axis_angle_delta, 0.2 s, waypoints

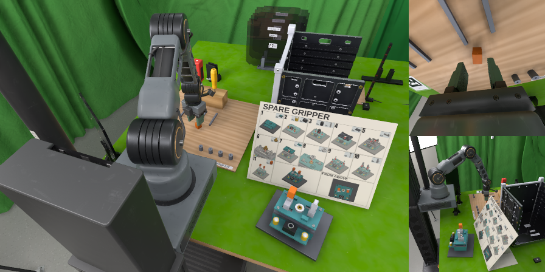R 496 117 63, 0 0 -100, -29 -96 0, 41. Base. Camera -291 -300 851, 63 31 -71, 37 -93 -7

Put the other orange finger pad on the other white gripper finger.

position: -0.1 0.1 -1.2; rotation: 0.00 0.00 -1.00 8.5
base: 0.0 0.0 0.0
